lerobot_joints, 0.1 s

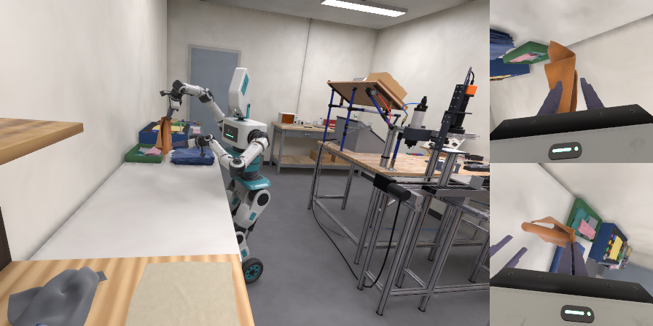R joints 140 -4 -132 52 -63 115 33, 511 -190 1233, 6 -64 -77, -10 -77 63, 4. L joints 65 32 -69 125 26 -47 49, 491 -95 1069, 60 -76 -24, 78 62 0, 46. Torso joints 331. Base. Camera 953 1465 1455, -52 -80 -29, -85 52 9
{"right_j1.pos": 140.1, "right_j2.pos": -4.2, "right_j3.pos": -132.4, "right_j4.pos": 51.7, "right_j5.pos": -62.5, "right_j6.pos": 115.4, "right_j7.pos": 32.8, "right_grip.pos": 3, "left_j1.pos": 65.0, "left_j2.pos": 31.5, "left_j3.pos": -69.1, "left_j4.pos": 124.7, "left_j5.pos": 25.6, "left_j6.pos": -47.1, "left_j7.pos": 49.1, "left_grip.pos": 36, "t1.pos": 330.8, "forward.pos": 0.0, "left.pos": 0.0, "turn_left.pos": 0.0}

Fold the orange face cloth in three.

{"right_j1.pos": 140.1, "right_j2.pos": -4.2, "right_j3.pos": -132.4, "right_j4.pos": 51.6, "right_j5.pos": -62.5, "right_j6.pos": 115.4, "right_j7.pos": 32.9, "right_grip.pos": 0, "left_j1.pos": 65.0, "left_j2.pos": 31.5, "left_j3.pos": -69.1, "left_j4.pos": 124.7, "left_j5.pos": 25.6, "left_j6.pos": -47.0, "left_j7.pos": 49.2, "left_grip.pos": 36, "t1.pos": 330.8, "forward.pos": -0.2, "left.pos": 0.0, "turn_left.pos": 0.0}
